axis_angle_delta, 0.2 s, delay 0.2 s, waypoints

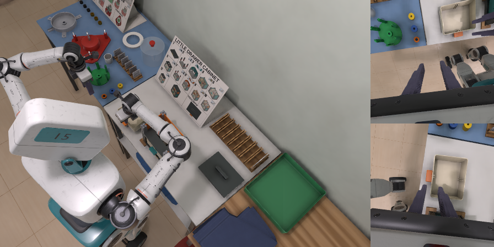R 400 141 114, 4 25 -97, 99 -17 0, 32. L 349 340 247, 0 0 -100, -18 -98 0, 44. Base. Camera 30 -464 1402, 37 26 -89, 65 -76 5

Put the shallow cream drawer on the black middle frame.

right position: -0.1 0.2 -2.8; rotation: 0.06 0.05 1.00 1.8
left position: 0.0 0.1 0.1
base: 0.0 0.0 0.0
